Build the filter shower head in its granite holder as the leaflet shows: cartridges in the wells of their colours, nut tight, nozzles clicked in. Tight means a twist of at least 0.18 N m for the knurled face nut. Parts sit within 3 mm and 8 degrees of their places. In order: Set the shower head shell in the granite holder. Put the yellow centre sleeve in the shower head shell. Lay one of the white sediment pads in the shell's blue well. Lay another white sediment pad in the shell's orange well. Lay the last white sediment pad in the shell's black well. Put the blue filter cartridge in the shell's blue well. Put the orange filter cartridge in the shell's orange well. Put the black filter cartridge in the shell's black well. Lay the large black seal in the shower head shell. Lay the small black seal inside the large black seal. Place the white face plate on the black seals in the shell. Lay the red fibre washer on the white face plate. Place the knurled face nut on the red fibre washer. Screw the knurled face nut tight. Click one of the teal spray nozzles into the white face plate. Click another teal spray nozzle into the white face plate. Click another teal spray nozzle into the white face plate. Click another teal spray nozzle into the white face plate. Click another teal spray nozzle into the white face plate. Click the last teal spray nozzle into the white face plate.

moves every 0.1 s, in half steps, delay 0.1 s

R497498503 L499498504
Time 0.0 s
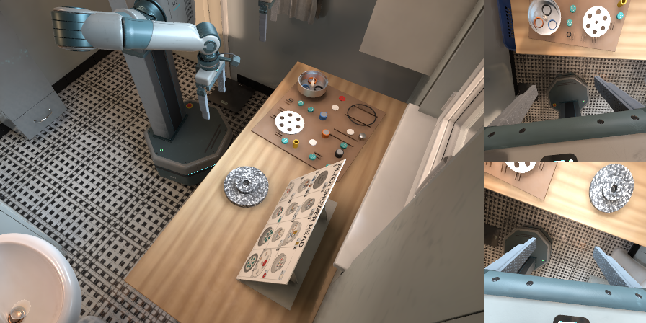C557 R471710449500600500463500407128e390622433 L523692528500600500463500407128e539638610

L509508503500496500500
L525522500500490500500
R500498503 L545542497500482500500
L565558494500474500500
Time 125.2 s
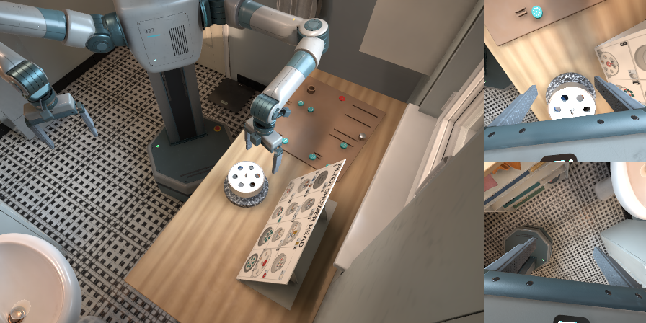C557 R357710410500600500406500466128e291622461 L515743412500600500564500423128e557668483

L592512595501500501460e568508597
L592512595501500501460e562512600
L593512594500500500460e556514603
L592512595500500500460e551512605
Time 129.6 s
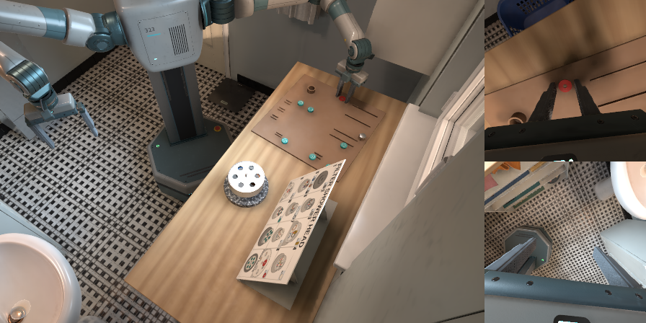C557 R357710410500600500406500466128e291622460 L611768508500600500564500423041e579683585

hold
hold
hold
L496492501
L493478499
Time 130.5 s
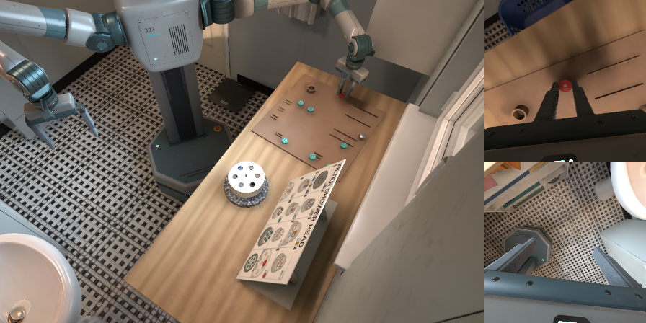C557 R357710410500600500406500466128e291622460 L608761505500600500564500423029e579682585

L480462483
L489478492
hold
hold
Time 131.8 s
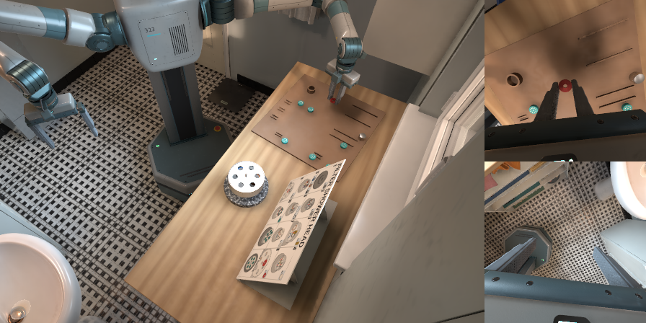C557 R357710410500600500406500466128e291622460 L593753489500600500564500423029e581681575

L406484411
L406482411
L404484409
L404484409
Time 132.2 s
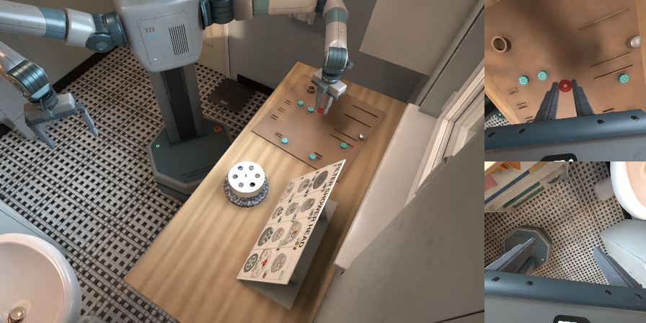C557 R357710410500600500406500466128e291622460 L576751473500600501564500423029e584679560

L404484409
L406484408e489484388
L407484409
L407484409
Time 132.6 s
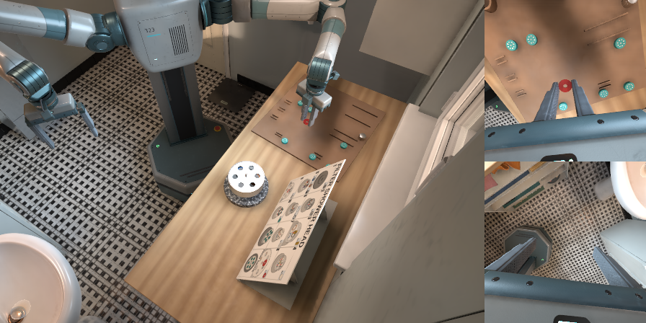C557 R357710410500600500406500466128e291622460 L559748456500600501564500423029e583678540

L406484411
L404484409
L407484409
L407484409
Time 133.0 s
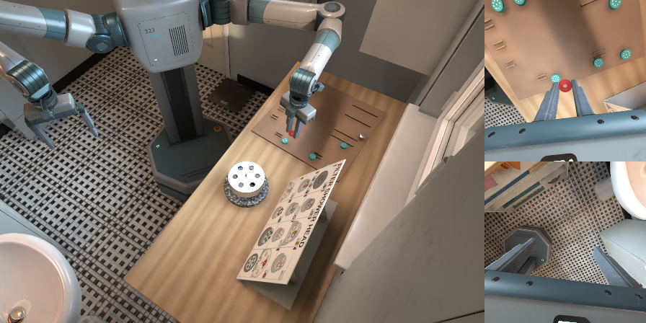C557 R357710410500600500406500466128e291622461 L543746439500600501564501423029e578675519

L407484409e446484389
L406486411
L406484411
L406486411
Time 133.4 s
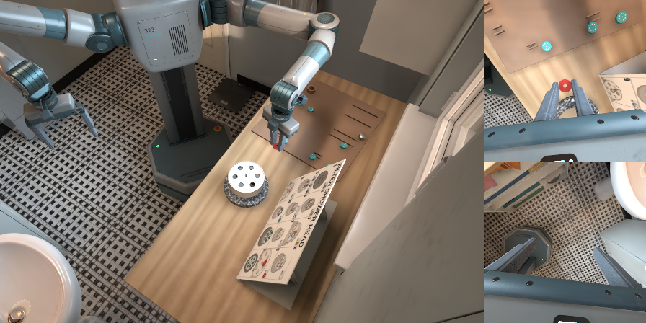C557 R357710410500600500406500466128e291621460 L526743423500600501564501423029e569673499

L407484409
L408486411
L411488413
L423494425
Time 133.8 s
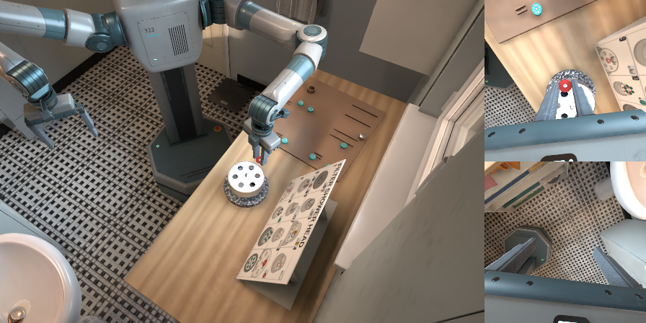C557 R356710410500600500406500466128e291621460 L509741406500600501564501423029e555672481

L437502441
L459508462
L480508480
L494504494
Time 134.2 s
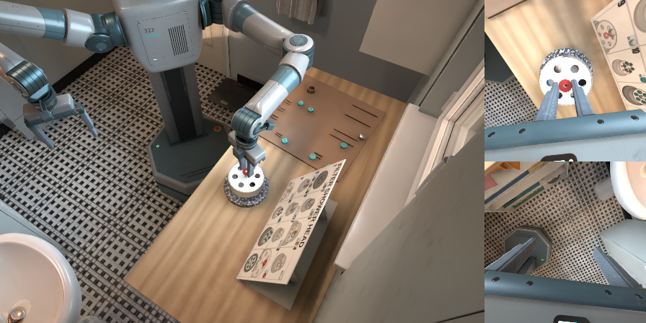C557 R356711410500600500406500466128e291621461 L499742396500600501564501423029e543672469

L501502501
hold
hold
hold
hold
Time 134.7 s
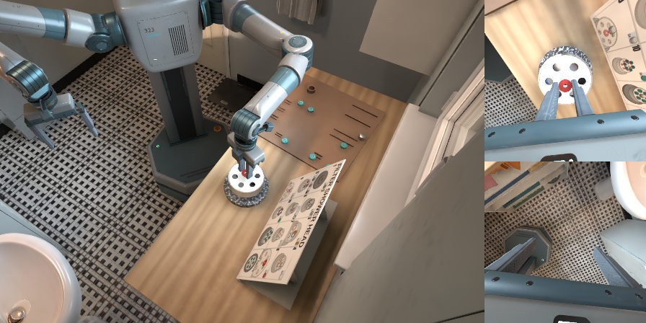C557 R356710410500600500406500466128e291622461 L498743395500600500564500423029e542673469

hold
hold
L504498504
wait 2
L501498504
hold
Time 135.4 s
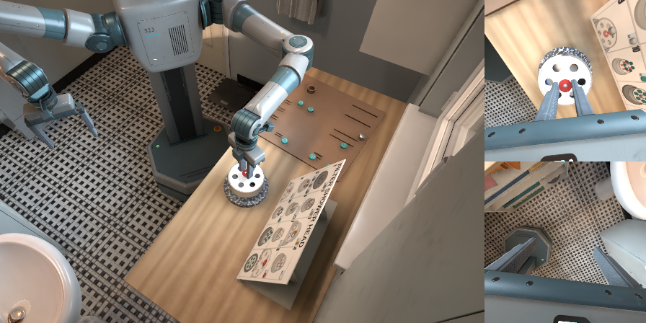C557 R356710410500600500406500466128e291622461 L499743396500600500564500423029e543673469

hold
L500510503
L500522503
L500530503
L501526501
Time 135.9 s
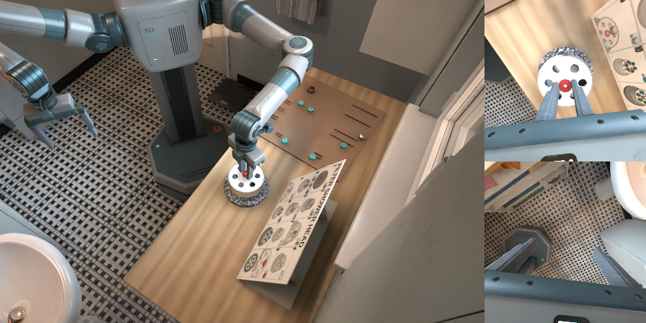C557 R356710410500600500406500466128e291622461 L499745396500600500564500423029e543674469

hold
hold
hold
L501498504499500501514
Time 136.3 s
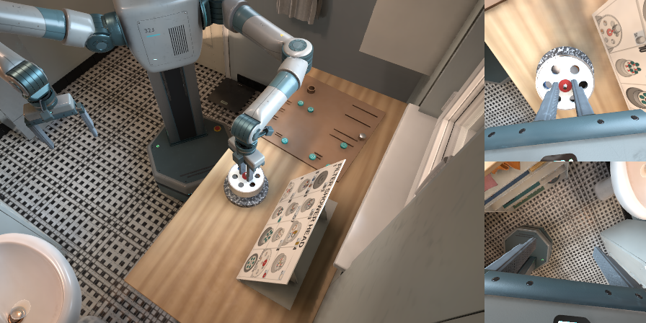C557 R356710410500600500406500466128e291622461 L499748395500600500564500423029e543676469

L501498504499500501507
hold
hold
L500494503
L500474503
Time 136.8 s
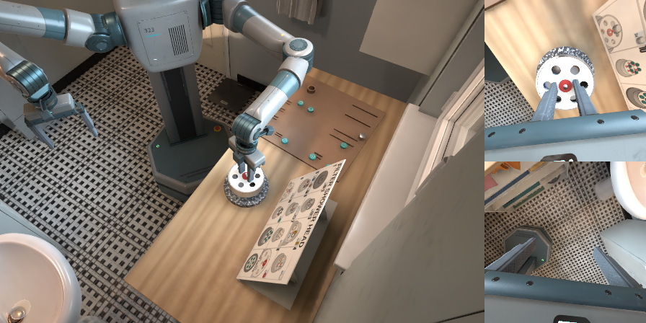C557 R356710410500600500406500466128e291622461 L499748396499600500564500423036e543676469

L504450504
L531434517
L564438532500502500500e539462538
L598460545500506500500e557476553
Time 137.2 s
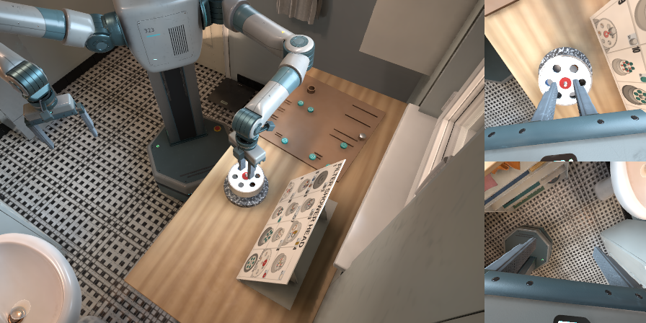C557 R356711410500600500406500466128e291622461 L500741396500600500564500423036e544672470

L615488554500508500500
L624508556500510500500
L624518559501512499505
L622520558501514499500
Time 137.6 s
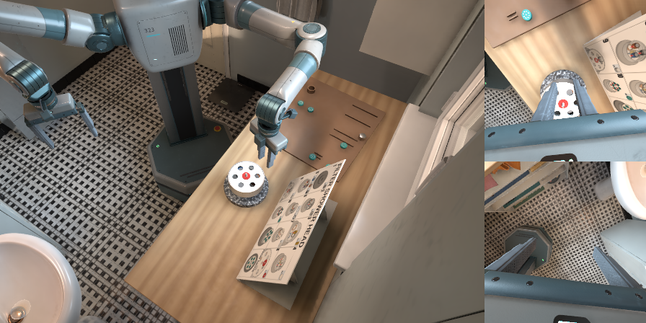C557 R357710410500600500406500466128e291622461 L519737405500600499560500420036e556670482

L622522558501516499500
L622522558500518500500
L624522559500518500500
L624522559500520500500
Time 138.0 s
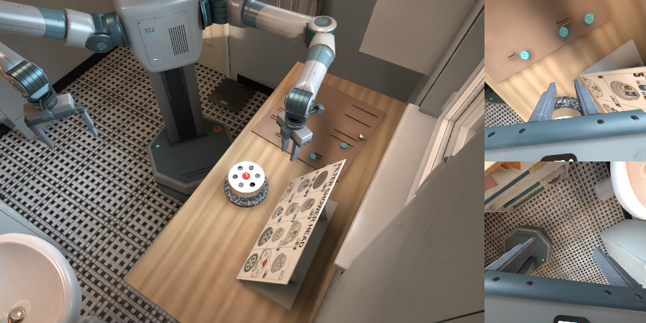C557 R356710410500600500406500466128e291622461 L541741415500600500552500415041e567673496

L622522558500520500500e535510565
L622522558501520499500
L621520557501520499500
L622520558501520499500
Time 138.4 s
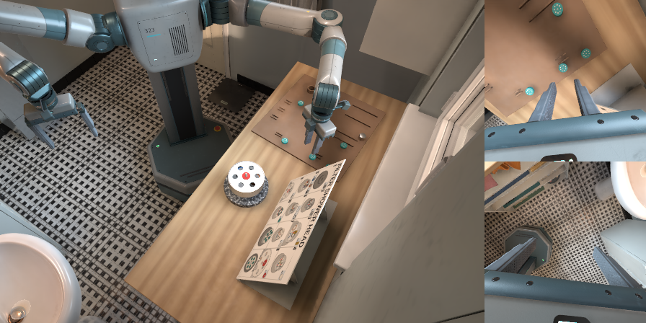C557 R357710410500600500406500466128e291622461 L563746425499600500541500409041e574676510

L622522558500520500500
L622522558499518499500
L622522558499516499500
L622522558500514497500
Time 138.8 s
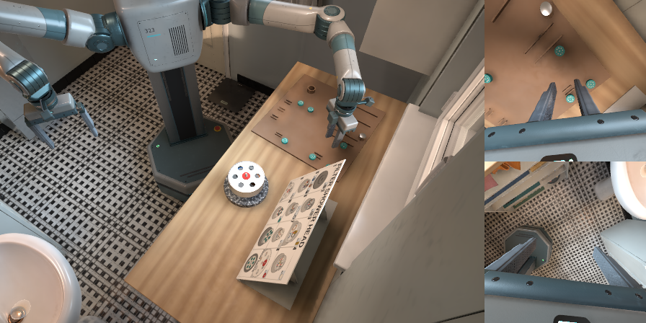C557 R357710410500600500406500466128e291622461 L585750435499600500529500404041e578678520

L621522557501514499500e504508521
L617524555501512499500e504508513
L610526551499510499500
L590528543500508497500
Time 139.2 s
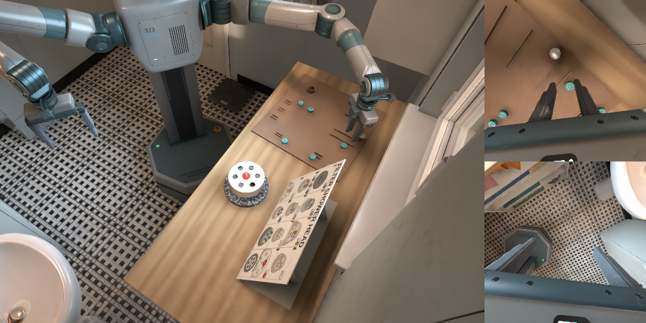C557 R357710410500600500406500466128e291622460 L607754445499600500521500402041e580680525

L565528533500506497500
L537518519
hold
L503500503
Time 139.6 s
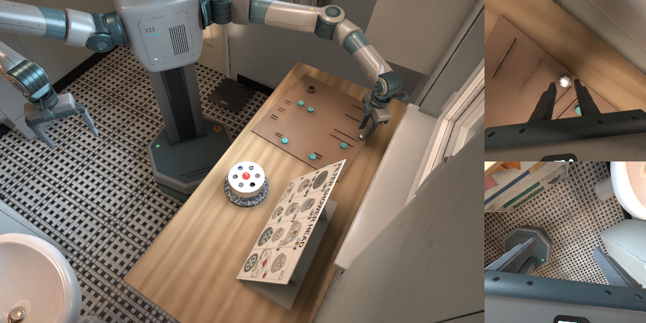C557 R357710410500600500406500466128e291622460 L620759451499600500517500401041e580683526

hold
hold
hold
L497498500
L496498499
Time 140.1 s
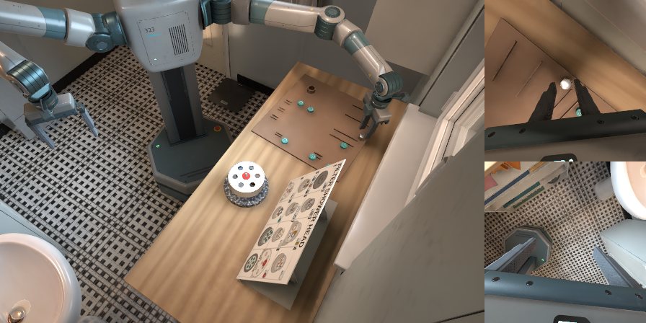C557 R357710410500600500406500466128e291622460 L621760451500600500517500401041e580683526

hold
hold
hold
L496506501
L496514501499500501500
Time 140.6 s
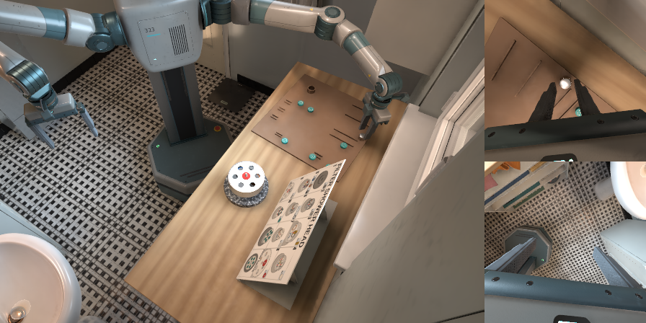C557 R357710410500600500406500466128e291622460 L621760451500600500517500401041e580683526

L499522501
L499524501
L499520501
L497514500
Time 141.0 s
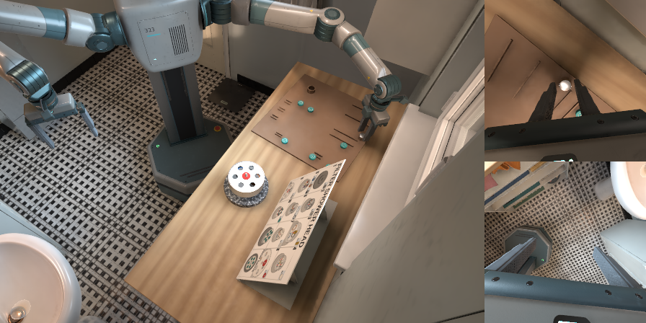C557 R357710410500600500406500466128e291622460 L620763451500600500517500401041e580685525

L499508501
hold
hold
hold
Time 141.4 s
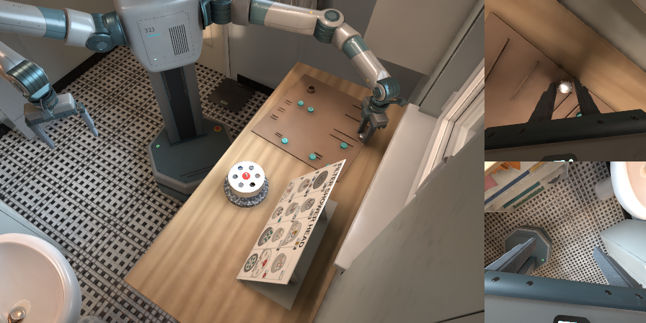C557 R357710410500600500406500466128e291622460 L620766451499600500517500401041e580686525

L499496501500500500473
hold
hold
L496498501
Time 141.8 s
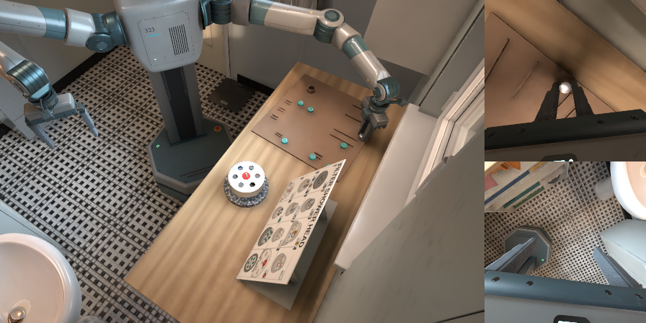C557 R357710410500600500406500466128e291622460 L620766451499600500517500401027e580686525

L494490500
L492476500
L483460495
L473448490
L467444488
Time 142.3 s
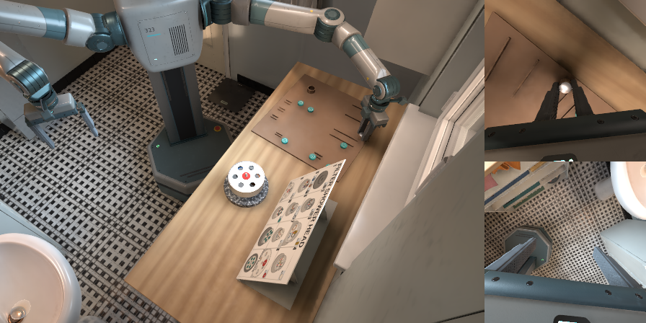C557 R357710410500600500406500466128e291622460 L619763450499600500517500401027e580684526

L467448488
L474462492
hold
hold
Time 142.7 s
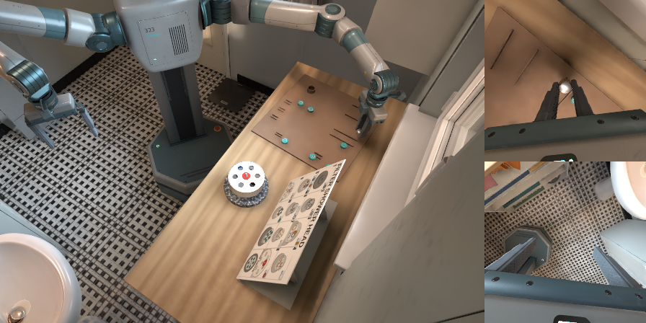C557 R357710410500600500406500466128e291622460 L614754448500600500517500401027e580681526

hold
L499496501
hold
hold
L477494492500494500500
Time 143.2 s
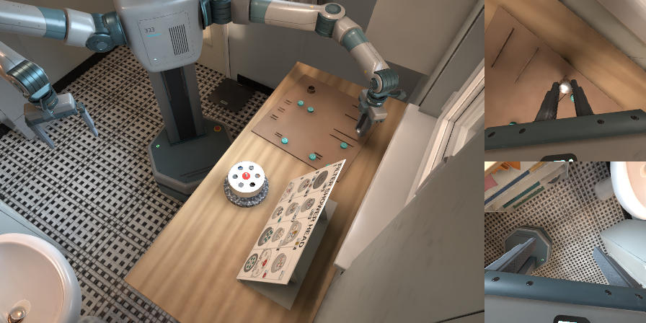C557 R357710410500600500406500466128e291622460 L613753448499600500517500401027e580681526

L452492481500488500500
L423488467500480500500
L403484459500474500500e493486479
L389482453500470500500
